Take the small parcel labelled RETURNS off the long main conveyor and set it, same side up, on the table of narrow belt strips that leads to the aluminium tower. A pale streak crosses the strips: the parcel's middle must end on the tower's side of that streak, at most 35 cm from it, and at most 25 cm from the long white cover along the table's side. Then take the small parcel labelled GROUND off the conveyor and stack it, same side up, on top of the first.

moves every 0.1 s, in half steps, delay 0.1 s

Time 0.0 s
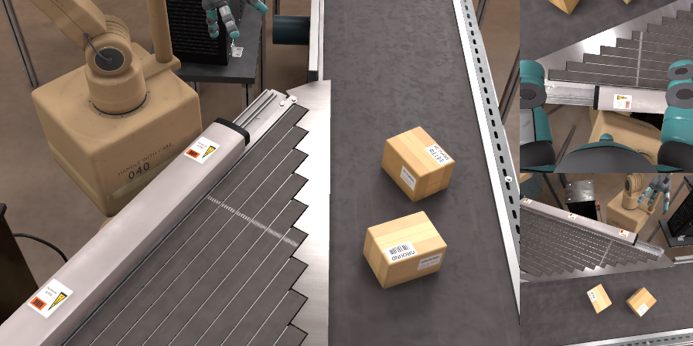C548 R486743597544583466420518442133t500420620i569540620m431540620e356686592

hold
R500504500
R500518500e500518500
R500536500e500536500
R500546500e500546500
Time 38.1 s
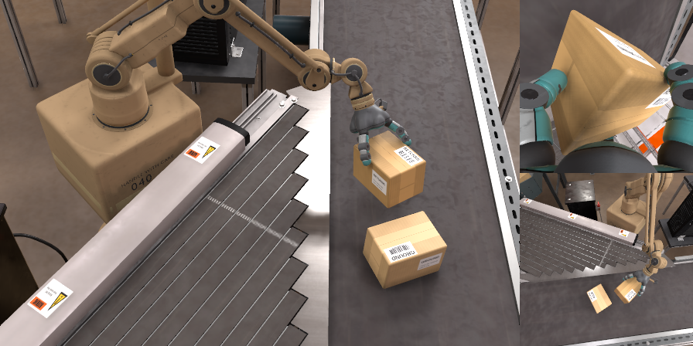C548 R574820560536574443539433437119t500442623i566538620m434538620e472718597

R403490441488492495500i464485502m536485502
R403492439490490496500i464485502m536486502
R405492439494490496500i464485502m536486502
R405492437498490498500t500507500i464485502m536486502
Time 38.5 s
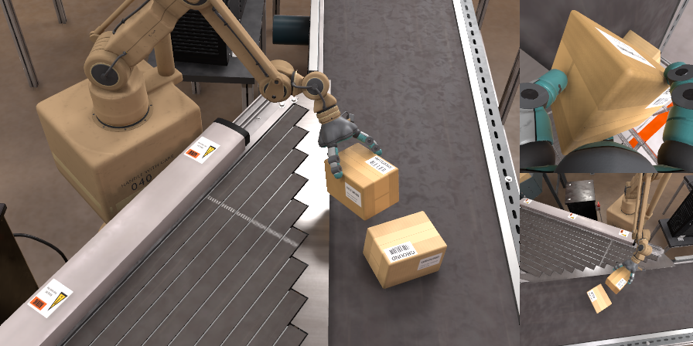C548 R551818545544569442542427445119t500442623i566538620m434538620e462709591

R405494437498490500500i464486502m537486502
R405494439498490500500i464486502m537486502
R407494438500490500500i464486502m537486502
R405494437500490500500i463486502m537486502
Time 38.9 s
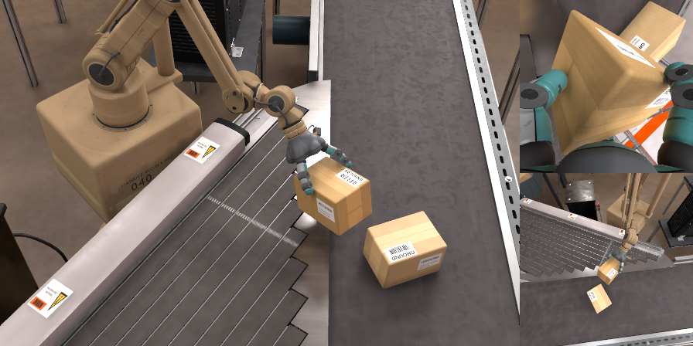C548 R533817533548569446546428449119t500442623i566538620m435538620e452703583

R405494437498488500500i463486502m537486502
R405496439498488500500t500506500i463486502m537486502
R405496439498490500500i463486502m537487502
R405496437500490500500i463486502m537487502
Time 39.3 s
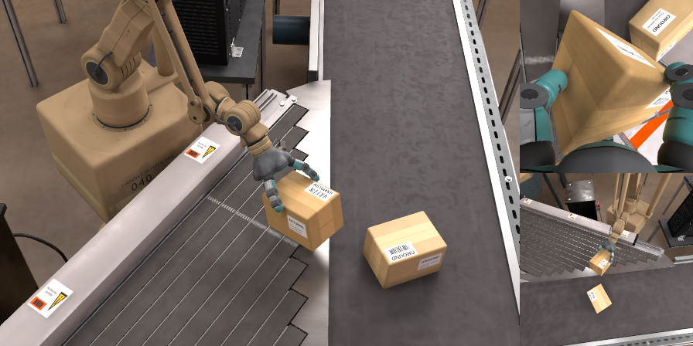C548 R513817520553569450551428453119t500442623i566538620m434538620e442699575

R405496437502490502500i463486502m537487502
R405498437504490506500i463486502m537487502
R407500438506492510500i463486502m537487502
R407500438509492514500i463487502m537487502
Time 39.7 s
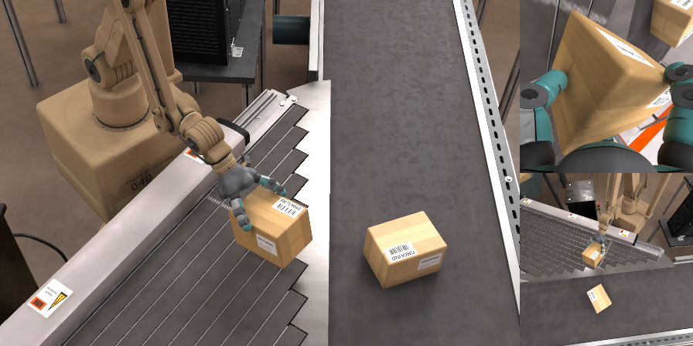C548 R492817506554573458557432455118t500442623i565538620m434538620e431697568

R407502438509492516500i463487502m538487502
R409504440509492514500i463487502m538487502
R413506442509494514500t500505501i463487502m538487502
R423510448507496512500i463487502m538487502
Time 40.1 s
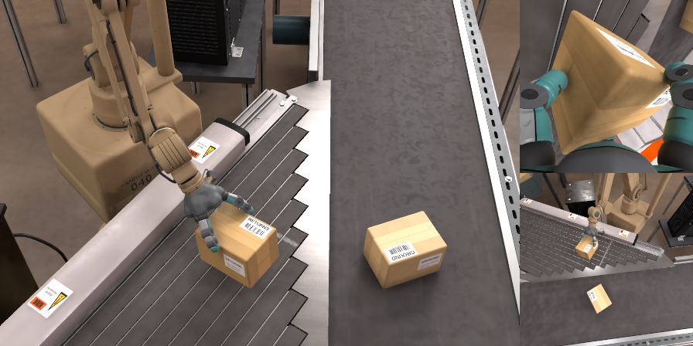C548 R473818493548581467567442454118t500442623i566538620m435538620e421697563

R432516455504496510500i463487502m538488502
R442522463502496506500i462487502m538488502
R452526468502498504500t500504500i462487502m538488502
R467528478i462487502m538488502
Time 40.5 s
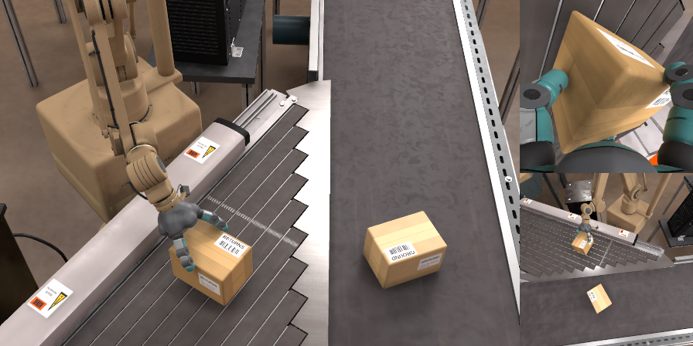C548 R460823485545585471571447454118t500442623i565538620m435538620e417700555

R479530487i462488502m538488502
R488526495i462488502m538488502
R494518498i462488502m538488502
R498508500i462488502m539488502
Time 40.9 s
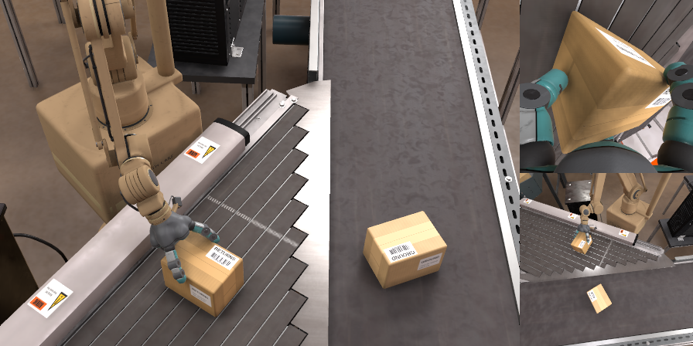C548 R457829483544585471571447454118t500443623i565538620m434538620e417704549

Rt500503500i461487501m539488502
Ri461488502m539488502
Ri462488502m539488502
R500504502500498502500t500502500i472488504m529488504
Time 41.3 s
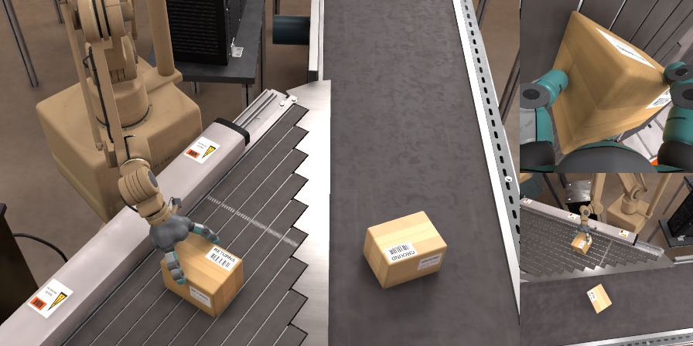C548 R457829483545585471571447454118t500442623i565538620m434538620e417704549

R500502502t500501500i490497503m510497503
Rt500499500i500500501m500500501
R500500502
R502498500t500498501i500500501m501500501
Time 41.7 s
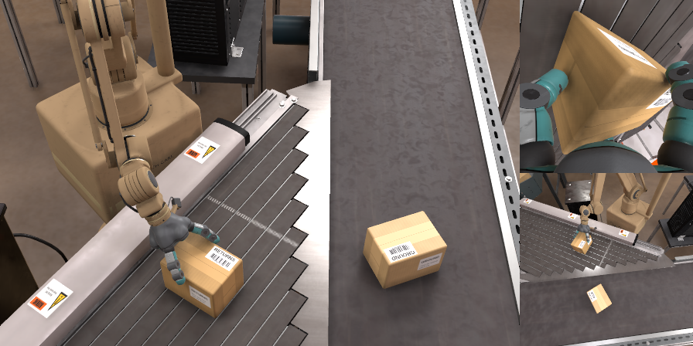C548 R456829483544585471571447454123t500442623i568539619m431540619e417704549

R502498500m501499501
R502498500t500497501i500500501m500500501
Rt500487499i504502498m496502498
Rt500480495i508504495m492504495
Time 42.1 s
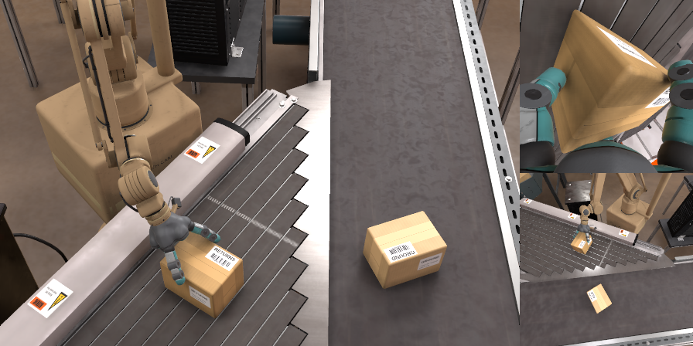C548 R457829483544585471572447454129t500437624i570540619m429541619e417704549

Rt500477492i510506493m489506491
Rt500482491m491505493
Rt500488493i504502497m496502496
Rm499500500
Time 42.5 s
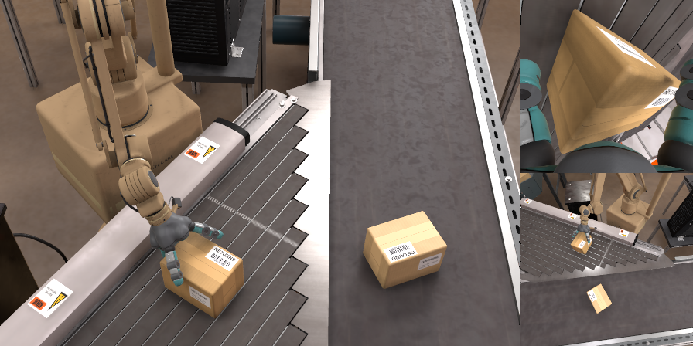C548 R457829483544585471572447455133t500412615i578545613m421546612e417704549

R500494500m502499501
R500478500
R500462502t500499500
R504444502
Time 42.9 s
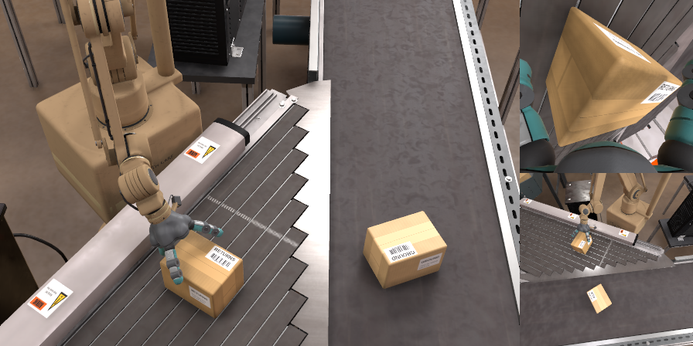C548 R457823483544585472572448454133t500410614i578545613m423545613e416701553

R514430501500502496500
R528420503501506488500
R540418504503508478500
R552428505503510470500
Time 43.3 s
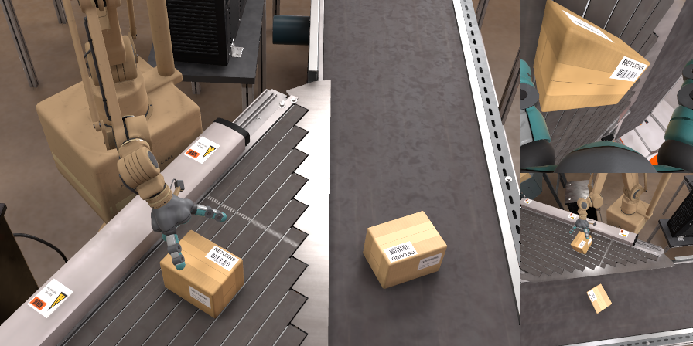C548 R462808483550582471566443451133t500410614i578545613m422545613e413694566

R560440507502510466500
R566454507506510464500
R570466507510510463500
R574478506514508465500
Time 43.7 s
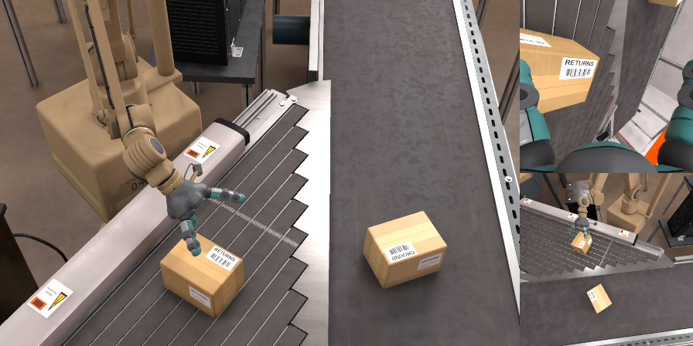C548 R476798485566569470546432443133t500410614i578545613m422545613e414692570

R576484506518508467500
R580488506523508473500
R582494508529506479500
R582498508533506484500
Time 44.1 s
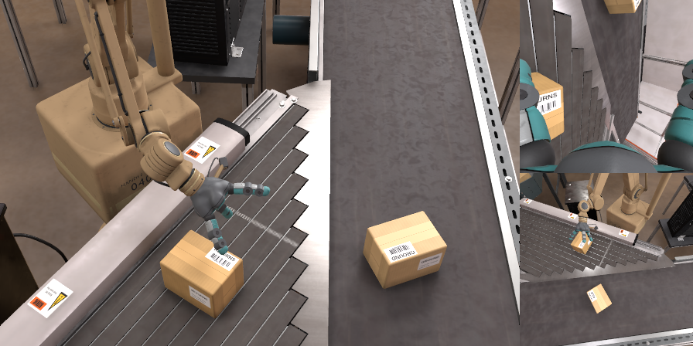C548 R493795486577559477529435429133t500410614i578545613m422545613e419695565

R582502508535506488500
R580504508536506492500
R578506508536506494500
R578508506536506494500
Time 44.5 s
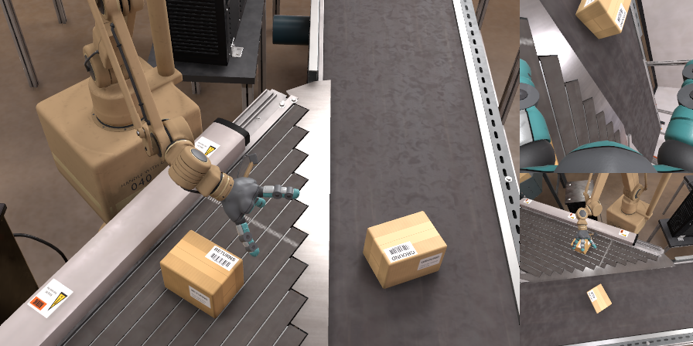C548 R513797488580559490520458412133t500410614i578545613m422545613e427699561

R578512506536506496500
R578512506536506498500
R576512508536506498500
R576514508536506500500
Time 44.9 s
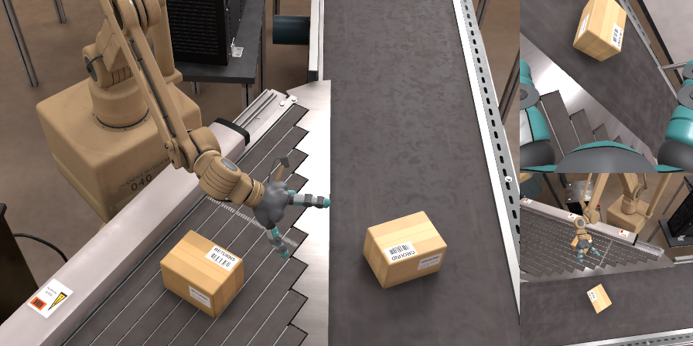C548 R528799489581559501516480403133t500410614i578545613m422545613e435706555

R580516508536506502500
R582516508534506506500
R584516508535506510500
R590518508533508512500
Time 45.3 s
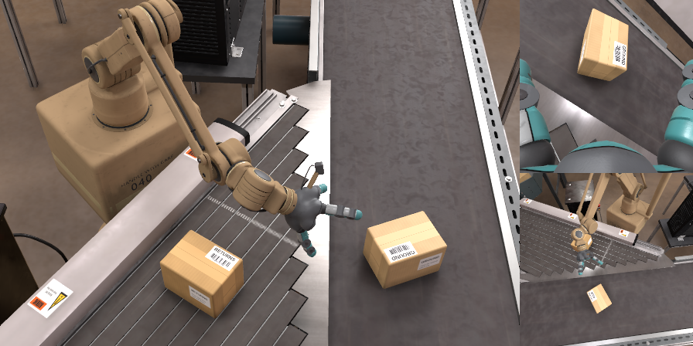C548 R546803491578561513511507401133t500410614i578545613m422545613e445715551

R594518507531508515500
R593518509529508513500
R587516510525506511500
R576514508518506507500
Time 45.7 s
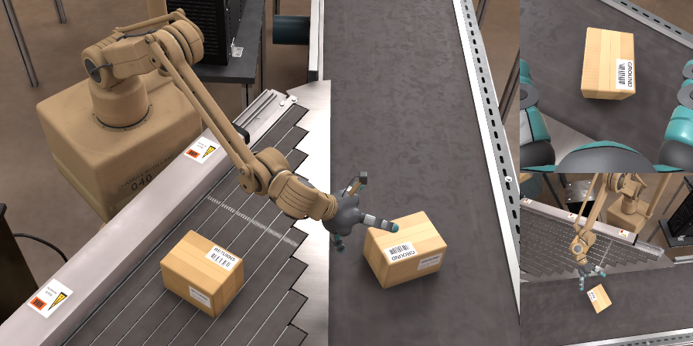C548 R568807492572565524504531405133t500410614i578545613m422545613e457728548

R564510507514504503500
R550506506510504502500
R536504502506502502500
R518502501
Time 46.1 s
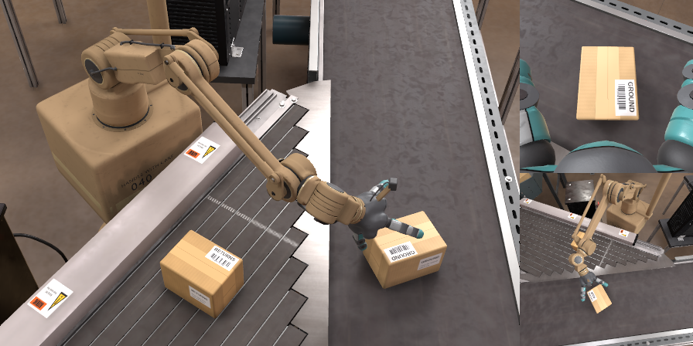C548 R578809493571565527501538407133t500410614i578545613m422545613e463739546

hold
hold
hold
R502518500498502504500
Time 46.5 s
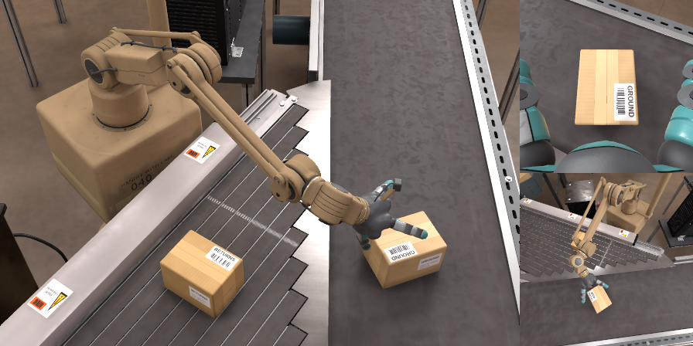C548 R578809493571565527500538407133t500410614i578545613m422545613e464739546

R504538502496502508500
R506554502495500514500
R506562502493500520500
R506564502493500520500
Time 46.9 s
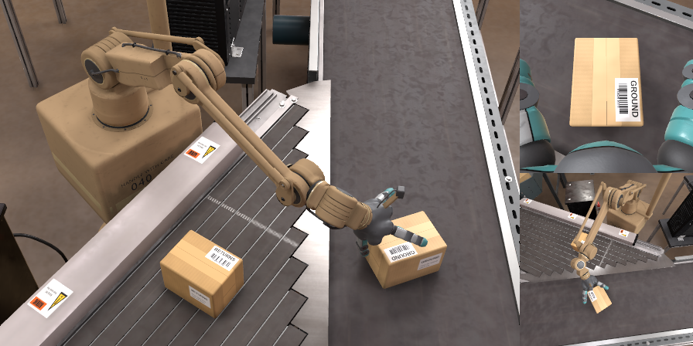C548 R579820494565572524497534406133t500410614i578545613m422545613e467746546

R504560502493502518500
R504552502495502514500
R502542504496500510500
R502532502
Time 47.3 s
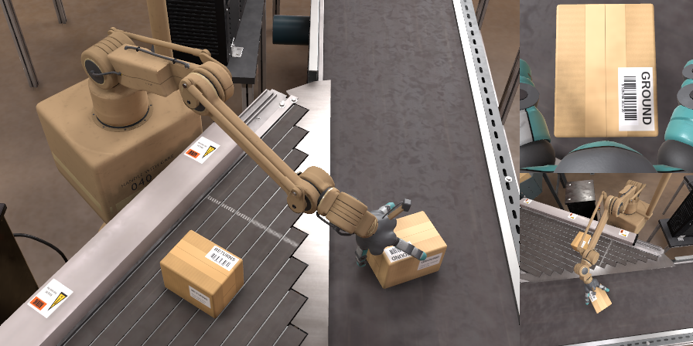C548 R580832494556580521492530405133t500410614i578545613m422545613e470754546

R500524500
R500512500
hold
hold
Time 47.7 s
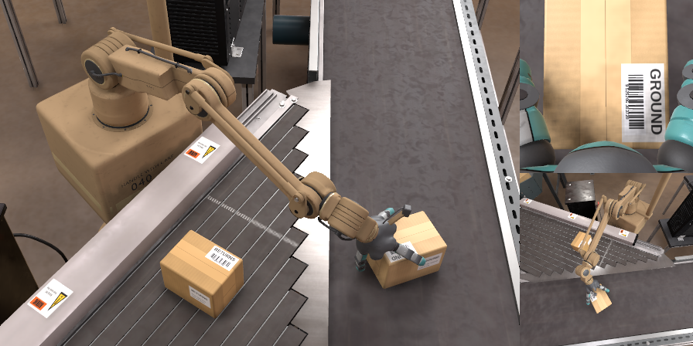C548 R581835494556580521492530405133t500410614i578545613m422545613e471757546

R498500500498500500500t500503502i499499501m500500501
Rt500507504i496497503m503498503
Rt500510505i493496505m506496505
Rt500511504i491495506m509495506
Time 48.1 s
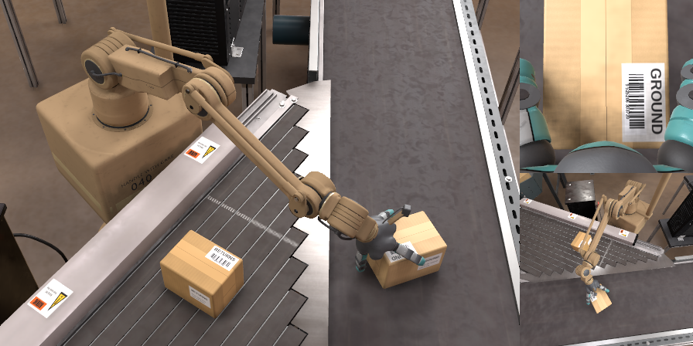C548 R581835494556580520492529405133t500416617i576544615m424544615e471756546

Rt500511502i490494504m510494504
Rt500504502i491495503m510494503
Rt500500501i495497502m509495501
Ri499499501m508495500
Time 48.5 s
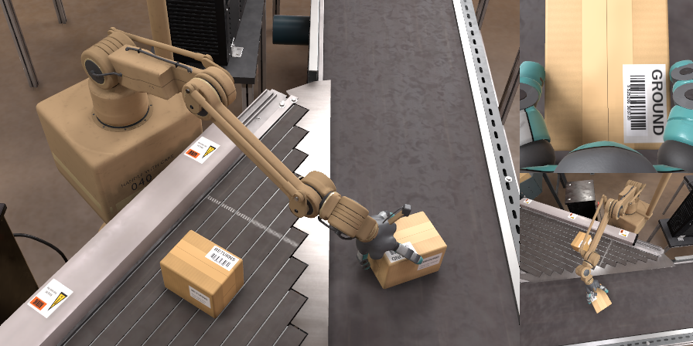C548 R580835494556580521493530405133t500420619i569540618m437536620e471756546

Rt500502501i498499502m507496500
R500500502t500511504i486492505m508495503
Rt500520505i473485506m518489503
Rt500527505i464479504m527485501
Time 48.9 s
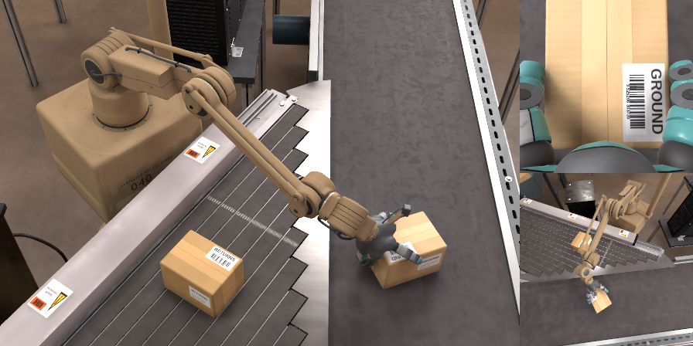C548 R580835494556580521492530405123t500423620i568539619m447531622e471756546

Ri465480503
hold
hold
R500498500
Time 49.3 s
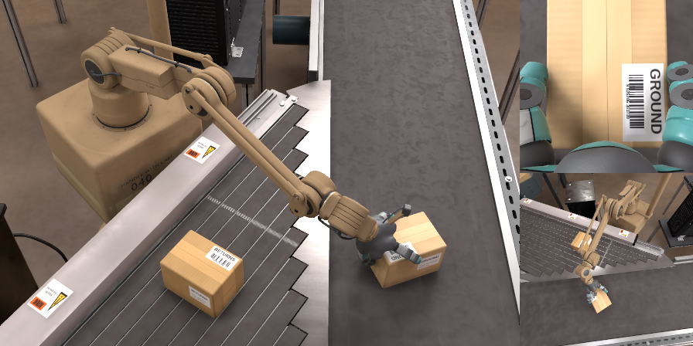C548 R580835494555581520492530405121t500424620i566538620m448530623e471756546

R500496500
R500492500
R500488502
R498484502
